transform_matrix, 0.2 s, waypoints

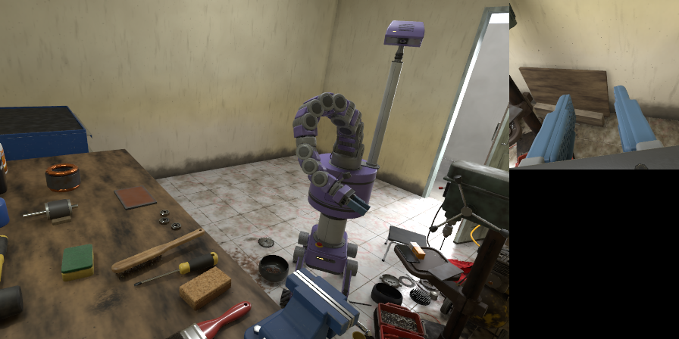R 498 90 390, 31 89 -32, 95 -31 4, 41. Base. Camera 1651 -68 932, -90 -25 -36, -30 95 9
matrix: 0.061 0.949 0.308 0.498 0.321 -0.311 0.894 0.090 0.945 0.045 -0.324 0.390; gripper: 0.041
base: 0.000 0.000 0.000

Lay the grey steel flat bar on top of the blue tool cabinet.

matrix: 0.015 0.979 0.205 0.476 0.375 -0.196 0.906 0.129 0.927 0.064 -0.370 0.358; gripper: 0.076
